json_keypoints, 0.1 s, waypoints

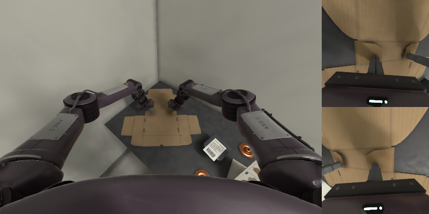R 602 -77 22, 0 34 -94, 1 -94 -34, 0. L 600 73 27, 1 -34 -94, 1 -94 34, 0. Base. Head 0 53. Camera 128 -1 711, 60 0 -80, 0 -100 0
{"right": {"points": [602.5, -118.2, 134.5, 602.0, -67.8, 25.2, 602.1, -86.6, 18.4]}, "left": {"points": [599.5, 114.5, 140.1, 600.2, 63.9, 30.8, 600.0, 82.9, 23.9]}, "base": [0.0, 0.0, 0.000], "head": [0.000, 0.921]}

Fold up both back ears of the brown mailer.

{"right": {"points": [602.5, -139.1, 151.5, 601.9, -89.6, 41.7, 602.2, -108.8, 34.9]}, "left": {"points": [601.0, 129.7, 153.2, 602.2, 78.4, 44.1, 602.0, 102.0, 35.8]}, "base": [-0.1, 0.1, 0.001], "head": [0.005, 0.921]}
